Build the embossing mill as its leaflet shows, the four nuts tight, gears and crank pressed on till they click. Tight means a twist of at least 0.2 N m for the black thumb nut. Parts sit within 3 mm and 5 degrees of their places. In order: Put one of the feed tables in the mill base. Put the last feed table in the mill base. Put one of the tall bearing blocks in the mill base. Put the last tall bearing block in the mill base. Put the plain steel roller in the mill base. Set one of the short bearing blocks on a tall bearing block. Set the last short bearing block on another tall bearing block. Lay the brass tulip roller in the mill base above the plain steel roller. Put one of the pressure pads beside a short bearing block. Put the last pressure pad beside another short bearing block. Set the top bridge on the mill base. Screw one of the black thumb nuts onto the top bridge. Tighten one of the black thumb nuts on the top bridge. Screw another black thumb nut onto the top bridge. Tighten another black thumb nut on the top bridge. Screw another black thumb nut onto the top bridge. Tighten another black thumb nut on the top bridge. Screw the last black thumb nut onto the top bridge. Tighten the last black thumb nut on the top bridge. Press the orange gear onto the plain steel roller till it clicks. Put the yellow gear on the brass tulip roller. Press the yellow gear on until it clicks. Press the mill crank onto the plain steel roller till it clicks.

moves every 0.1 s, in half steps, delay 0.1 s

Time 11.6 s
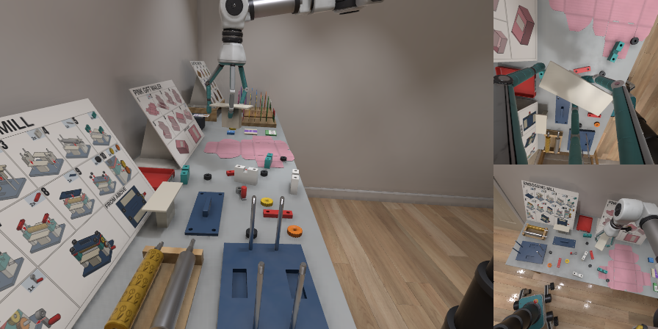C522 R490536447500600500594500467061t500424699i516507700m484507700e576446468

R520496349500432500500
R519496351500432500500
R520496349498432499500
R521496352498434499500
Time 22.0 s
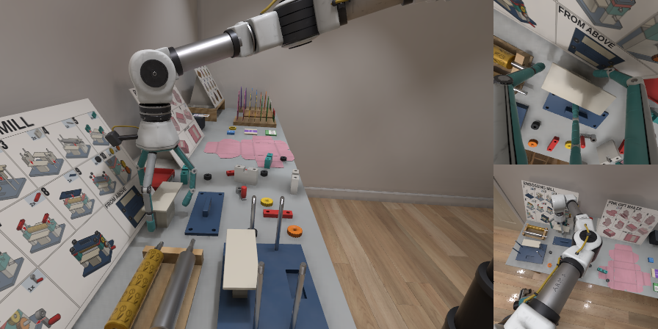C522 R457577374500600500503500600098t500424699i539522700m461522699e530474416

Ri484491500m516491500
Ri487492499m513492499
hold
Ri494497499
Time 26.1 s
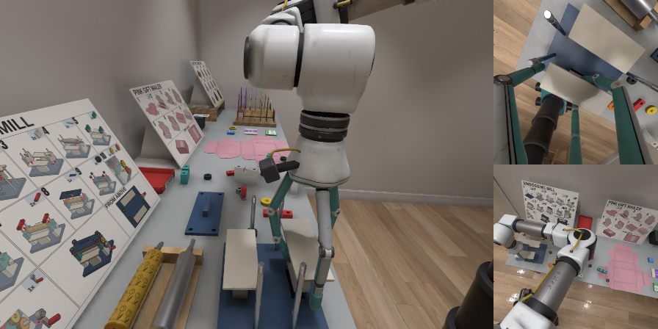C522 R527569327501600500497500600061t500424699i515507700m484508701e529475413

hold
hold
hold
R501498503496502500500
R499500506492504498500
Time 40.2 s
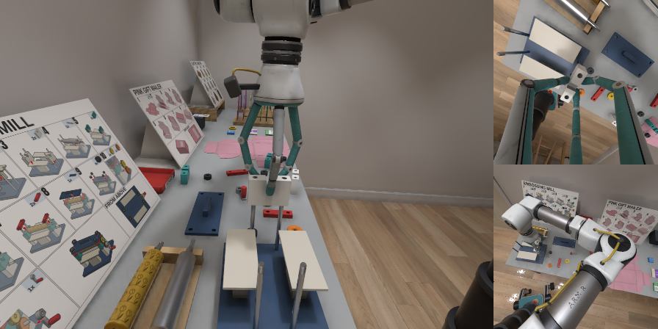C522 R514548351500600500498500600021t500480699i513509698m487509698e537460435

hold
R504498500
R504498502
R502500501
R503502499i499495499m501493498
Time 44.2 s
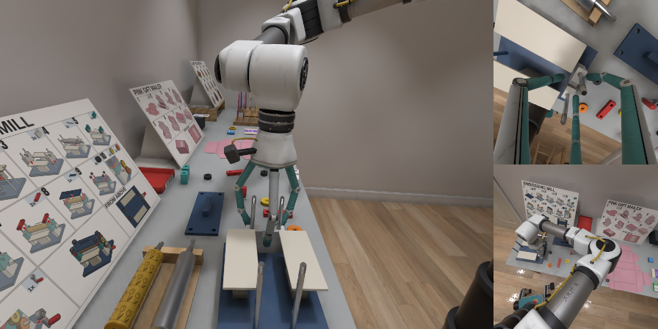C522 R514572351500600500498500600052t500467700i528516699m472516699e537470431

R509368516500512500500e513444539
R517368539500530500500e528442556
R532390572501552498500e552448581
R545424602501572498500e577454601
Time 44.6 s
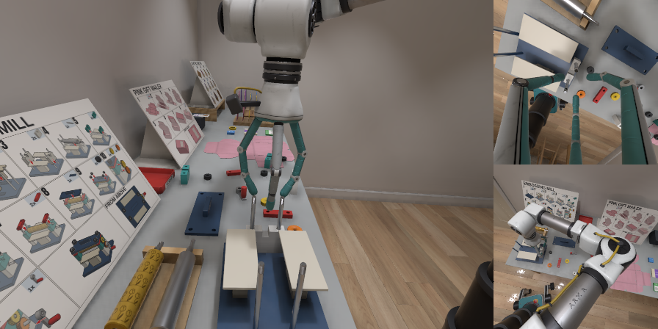C522 R515552354499600499507501600052t500467700i528516699m472516699e538462436

R550458625501588498500e597460607
R548480638501598498500e613458611
R543492644501602498500
R534496646501604498500
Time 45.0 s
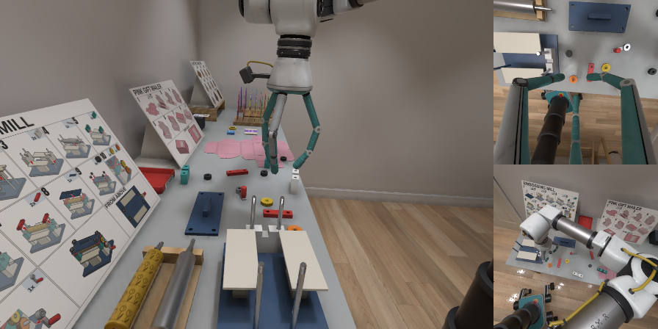C522 R522545374500600500551501586052t500467700i528516699m472516699e552455452

R531496649501602498500
R529496648501600498500
R533498648501598498500
R541500647502596501500
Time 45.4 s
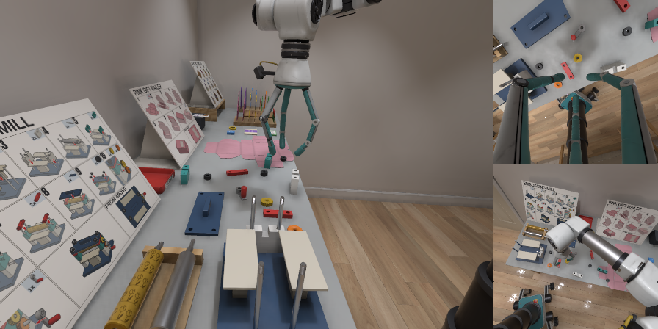C522 R527545397500600500589500546052t500467700i528516699m472516699e572448466

R551510637502590501500
R559526618502582501500
R567552586500566500500
R570580552500550500500e545484509
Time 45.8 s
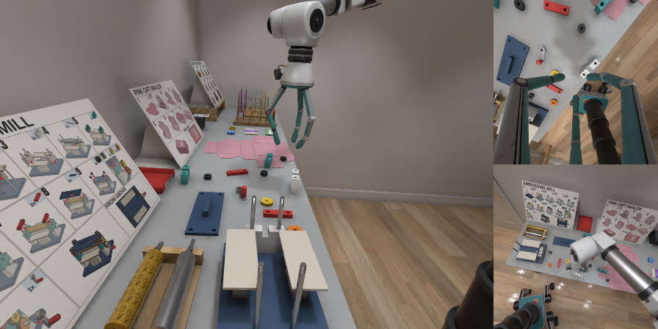C522 R534548418500600500600500499052t500467700i528516699m472516699e592440473

R560594524501532498500e510502503
R540594506
R521576500
R510546499
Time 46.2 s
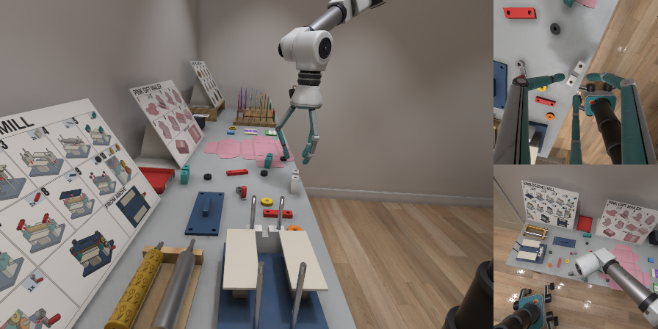C522 R543562423501600500598499481052t500467700i528516699m472516699e596439474

hold
hold
hold
hold
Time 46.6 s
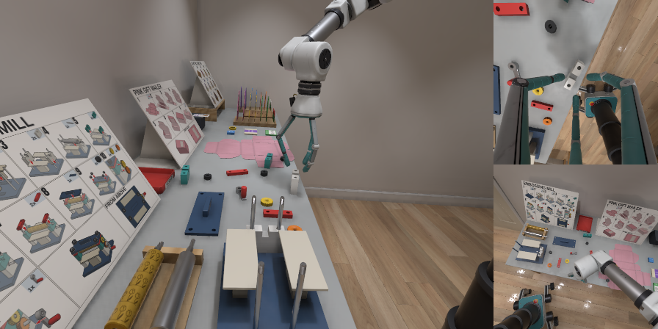C522 R543566423501600500598499481052t500467700i528516699m472516699e593441474

hold
hold
R501498498
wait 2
R502516501
R501534503499500502500
R503552504
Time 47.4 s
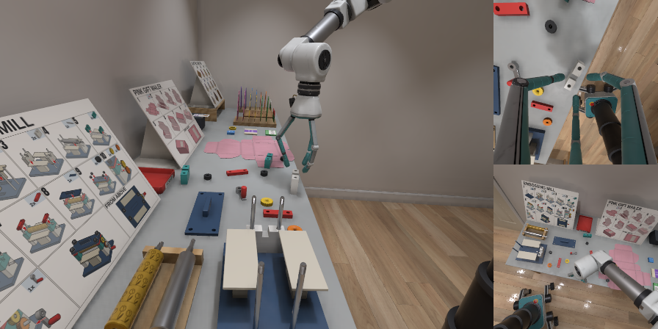C522 R543568423501600500598499481052t500467700i528516699m472516699e593441474

R502558501
R503554499
R504542497
R504526497
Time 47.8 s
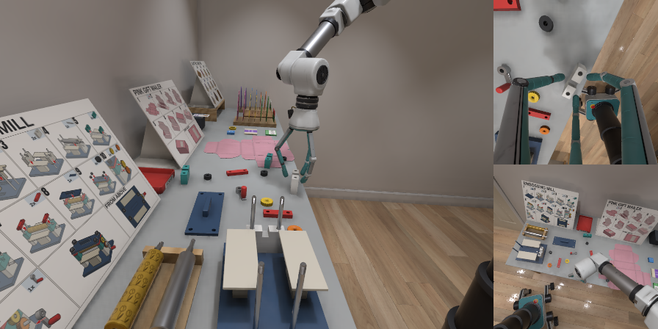C522 R543577423500600500598500481052t500467700i528516699m472516699e588443472

hold
hold
hold
hold
Rt500503500i498499500m502499500
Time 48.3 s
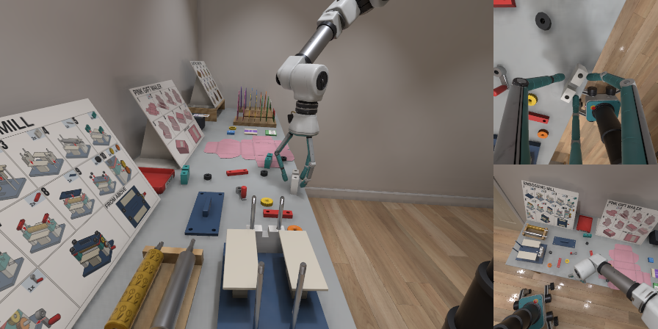C522 R543579423500600500598500481052t500467700i528516699m472516699e586445472

Rt500509500i493496500m507496500
Rt500512500i490494500m510494500
Rt500512500i490494500m510494500
Rt500502500i499499500m501499500
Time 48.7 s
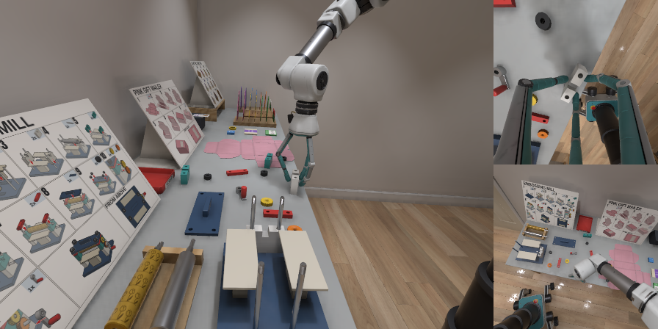C522 R543579423500600500598500481033t500478700i520512699m480512699e586445472

Rt500504498i495497498m505497498
Rt500507497i492495497m508495497
hold
Rt500507498i494495498
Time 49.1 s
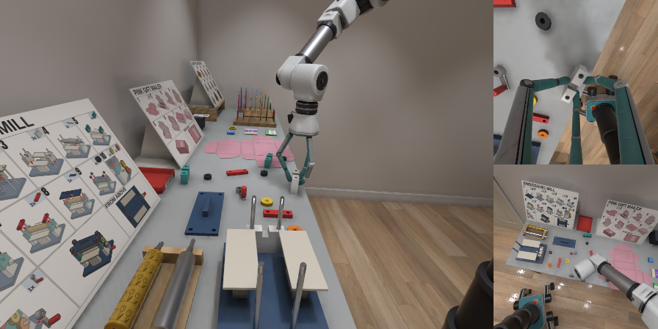C522 R543579423500600500598500481024t500481699i515510698m485510698e586445472

Rt500508498m503495499
Ri497495499
Ri497494499
hold
R503492499
R503468499t500507498m502494498
R500438500
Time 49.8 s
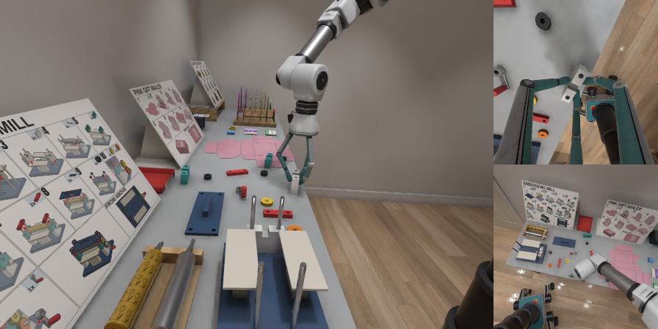C522 R543579423500600500598500481022t500481699i514510699m486510698e586445472

R495400502
R489374503i498493498m502494499e571464516
R476358503500502500500e570474513
R463358496500506500500
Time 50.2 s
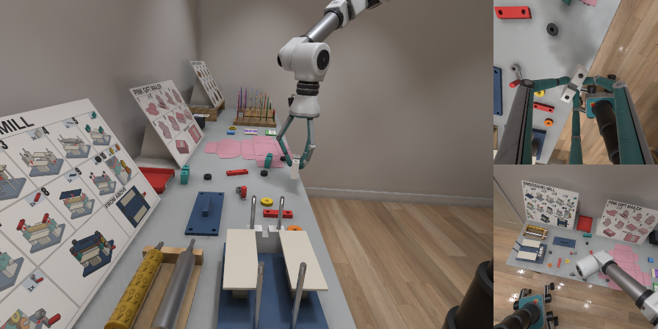C522 R542564424500600500598500481022t500480699i514509698m486509698e593440474

R449376468500514500500
R439400433501526498500
R437432398501534498500i499494499m501495499
R442460373501540498500
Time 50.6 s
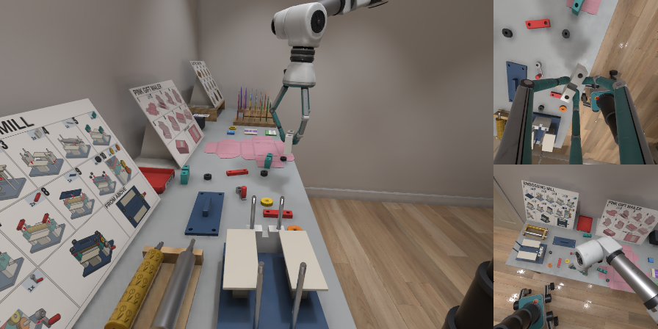C522 R534545419500600500596500472022t500480699i514509698m486509698e597439474

R454478359500542500500
R465488351500544500500m500494499
R476490348500544500500
R487492345500546500500e373540429
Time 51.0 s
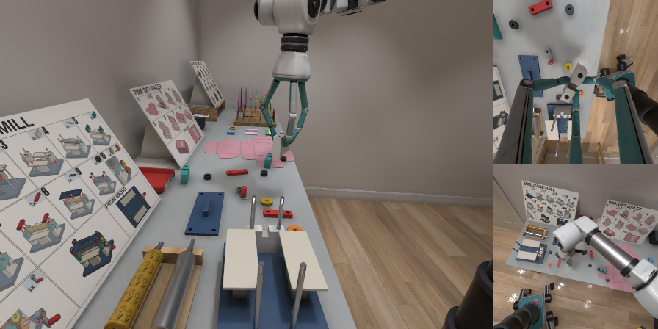C522 R526542397500600500587500451022t500480699i514509698m486509698e577446469

R498492344499546502500
R506492346499548502500
R513492346499550502500
R513492346500552500500
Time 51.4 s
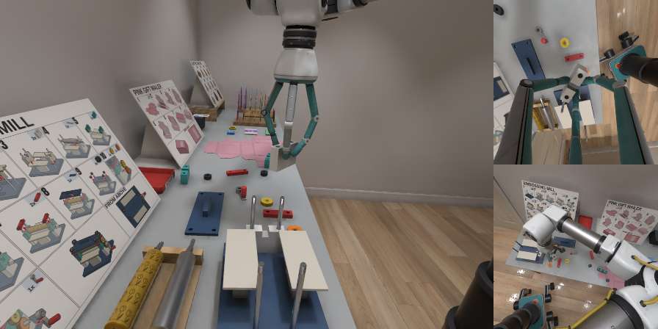C522 R525541373500600500572500431023t500480699i514509698m486508698e557453457

R506492346500552500500
R496492345500552500500e404528379
R486492346500552500500
R476492348499552502500
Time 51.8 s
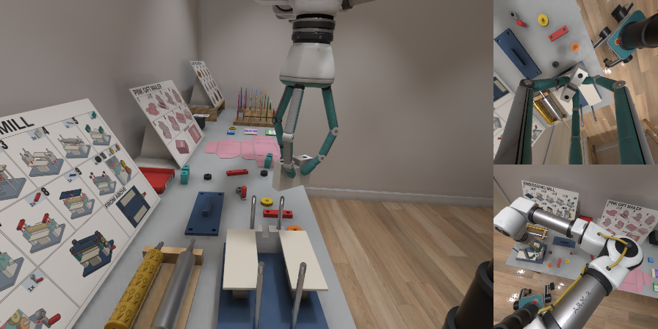C522 R524541349500600500550500413023t500480699i514509698m486508698e539459438

R473492349497550501500
R470490350497550501500
R471490352499548502500
R471494361499546502500
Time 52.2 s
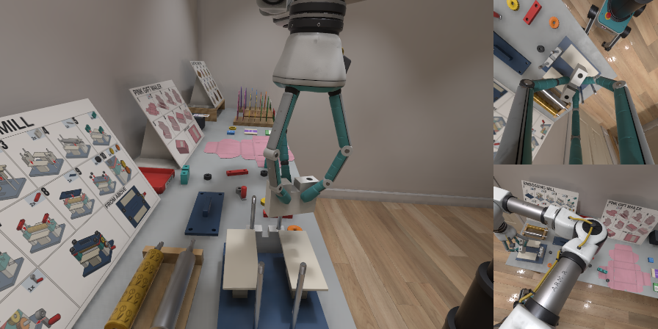C522 R519540325501600500524500403023t500480699i514509698m486508698e527463416

R478508390499536502500
R486520424499526502500
R495520459
hold
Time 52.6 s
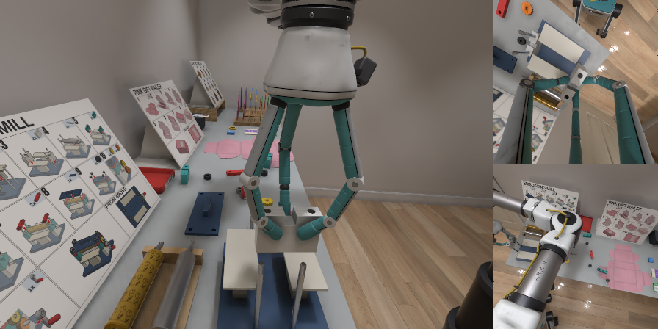C522 R515541309500600500505500400023t500480699i514509698m486508698e522466398

hold
R502498496
hold
R501498498500500500500
R503498499
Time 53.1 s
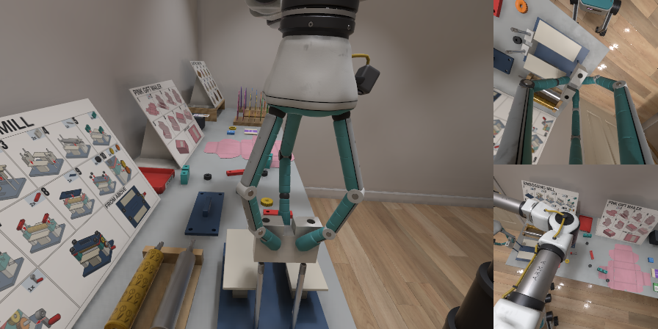C522 R515543307500600500504500400023t500480699i514509698m486508698e522467396

hold
hold
hold
R504496500
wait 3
R504504497501500498500
R502512496
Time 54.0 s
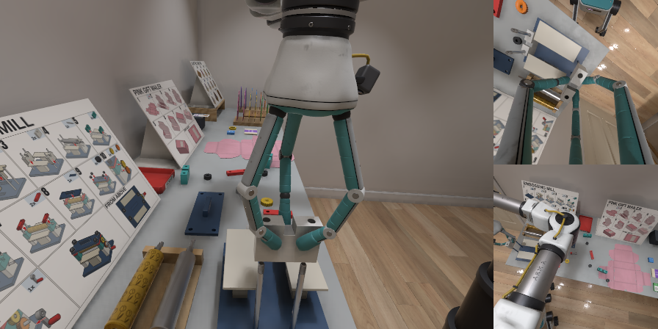C522 R515543307500600500503500400023t500480699i514509698m486508698e522467396

R502518496
R501520498
R503520499
R503520499
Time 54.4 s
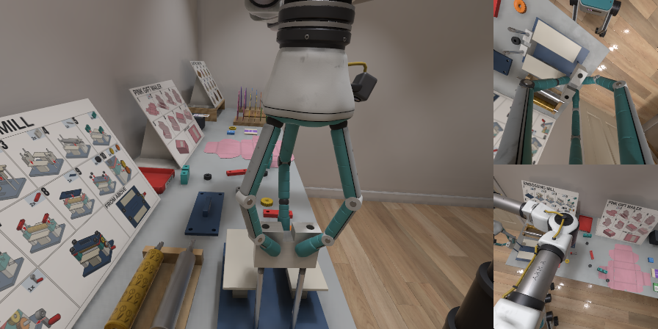C522 R515545307501600500503500400023t500480699i514509698m486508698e522468395

R503516499
R501510498
R502504496
R504500497
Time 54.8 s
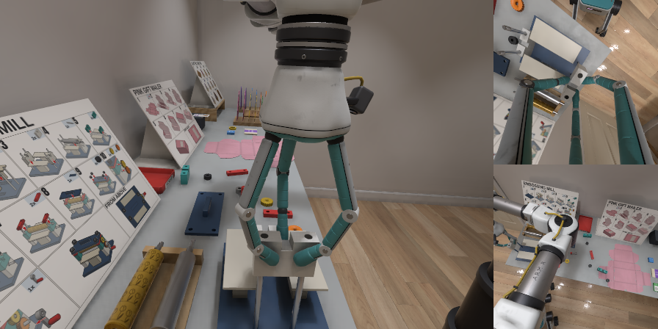C522 R515548307501600500503500400023t500480699i514509698m486508698e523469395

R505500498
hold
R504498502
R502498501
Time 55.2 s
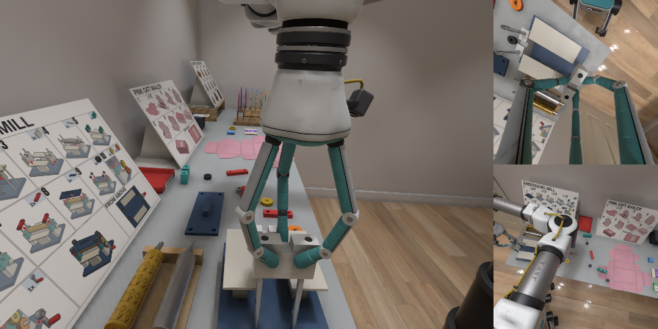C522 R515549307501600500504500400023t500480699i514509698m485508698e523470395

R502500501
R503502499
hold
hold
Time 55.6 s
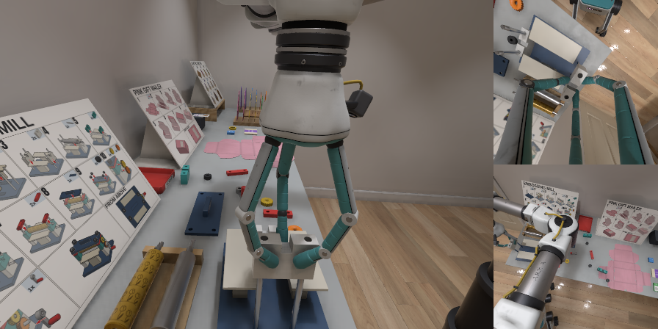C522 R515549307501600500504500400023t500480699i514509698m485508698e523470395

hold
hold
R503518499
R503538499
R503558499e506522497
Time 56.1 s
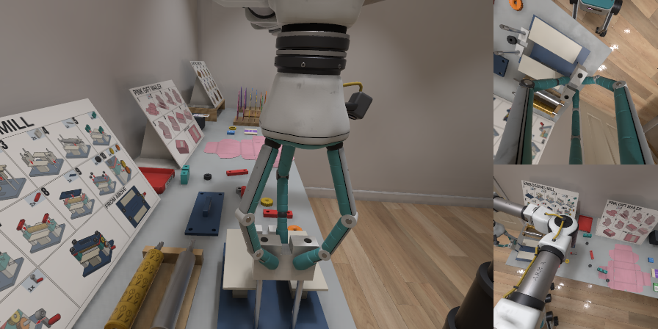C522 R515550307501600500503500400023t500480699i514509698m485508698e523470395

R503568499e507526495
R503572499e507528495
R503576499
R503576499
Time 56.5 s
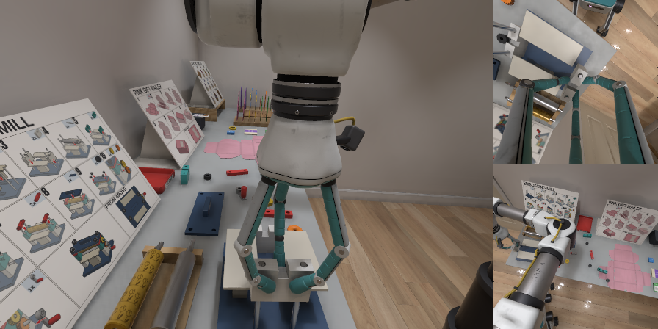C522 R515560307501600500504500400023t500480699i514509698m485508698e524474394

R503572499
R503560499
R503544499
R503528499
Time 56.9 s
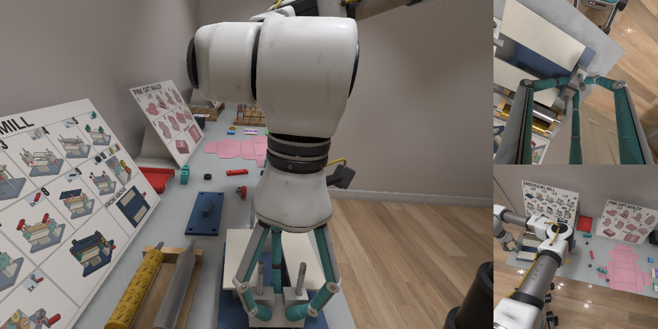C522 R515572307501600500504500400023t500480699i514509698m485508698e525479393

hold
hold
hold
hold
hold
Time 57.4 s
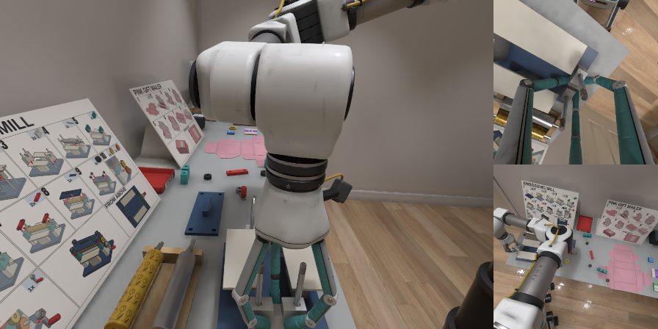C522 R515575307501600500504500400024t500479699i514509699m485509699e526481393

Rt500505499i500497500m500497500
Rt500501500i500500501m500500501
Rt500499500i501500500m499500500
Rt500498500i502501500m498501500
Rt500498500i503501500
Rt500497500i503501500m497501500
Rt500492500i510505500m491504500
Rt500486500i514507500m486507500
Rt500489500i513507501m488507501
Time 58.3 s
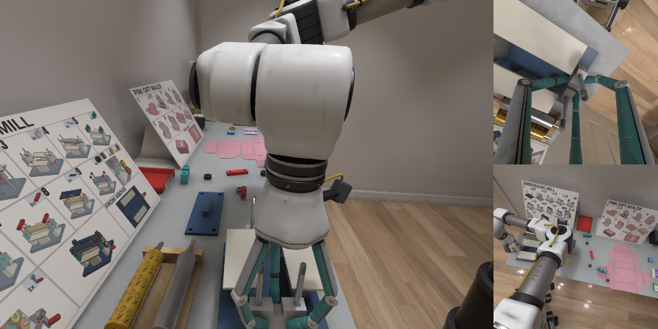C522 R515576307501600500504500400034t500474699i519512699m481511698e526481393

hold
Rm497502501
hold
R503482499
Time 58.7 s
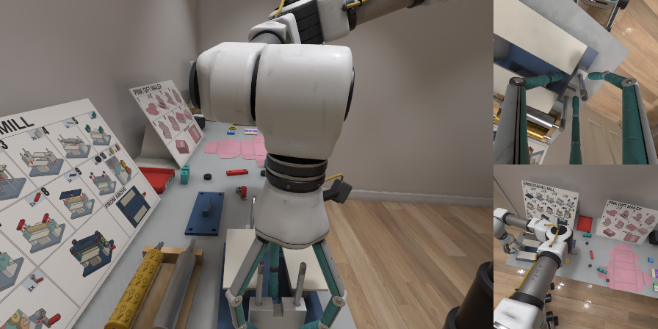C522 R515576307501600500504500400060t500463699i531518700m469518699e526481393

R503454499
R503418499
R503386499
R500372500500490500500
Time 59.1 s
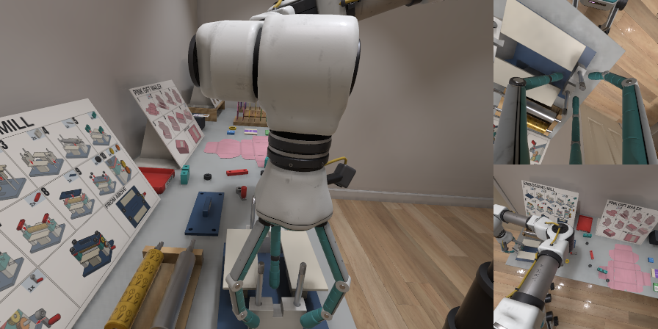C522 R515568307501600500503500400060t500463699i531518700m468518700e525479394

R495370502500474500500
R488392505501450498500
R480424507503426499500e489450508
R475454509502408501500
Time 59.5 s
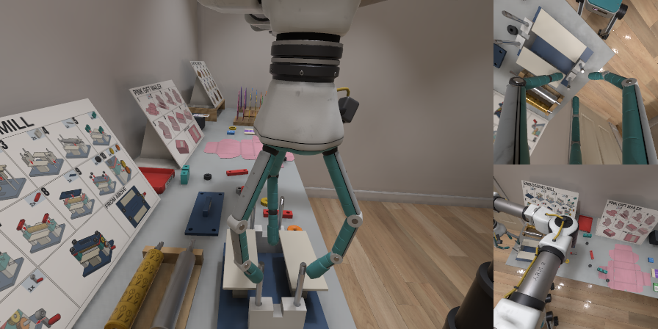C522 R514549308501600500520499402060t500463699i531518700m468518700e523470396

R470476509500396500500
R471490512500392500500
R471496512500390500500
R469498511500390500500
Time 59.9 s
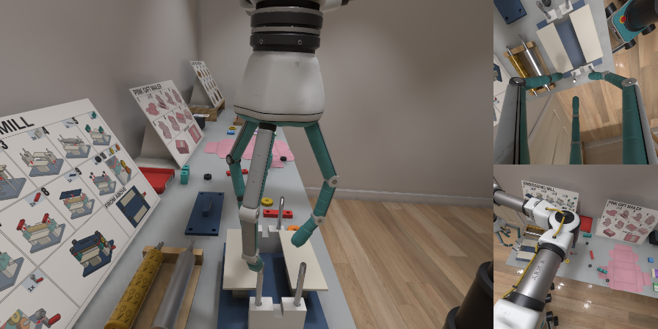C522 R509546309501600500568499427060t500463699i531518700m468518700e522465396

R469496511500390500500
R469496511500390500500
R469498511499390502500
R471498512499390502500
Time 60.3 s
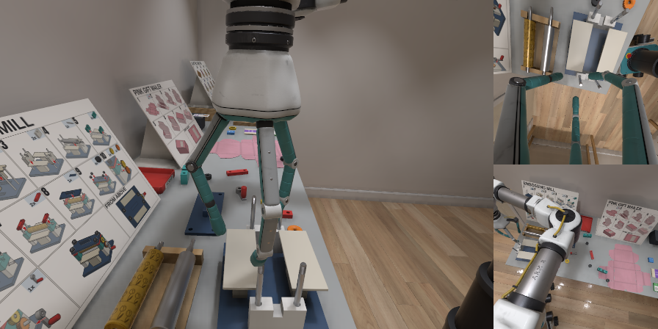C522 R504545311501600501597499478060t500463699i531518700m468518700e522463397

R469498511499390502500
R470498509500390500500
R470498509500390500500
R470498509500390500500
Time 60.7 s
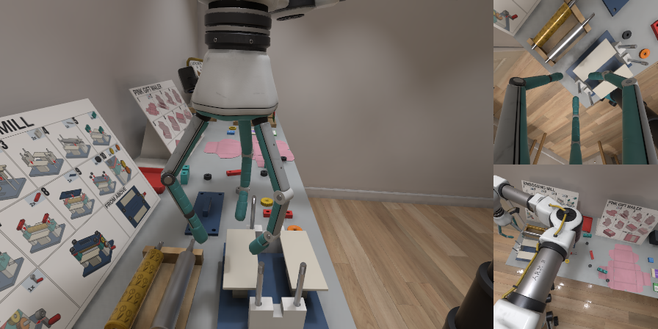C522 R498546313501600501593499536060t500463699i531518700m468518700e521462398

R471496512499388502500
R471496512499388502500
R471496512499390502500
R469498511500390500500e499490502
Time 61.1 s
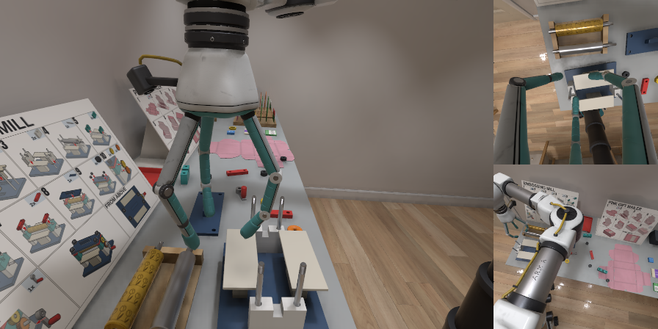C522 R493545315500600500556500583060t500463699i531518700m468518700e521461398

R469498511500390500500e499490502
R469498511500390500500e499490502
R469498511500390500500
R471498512500390500500
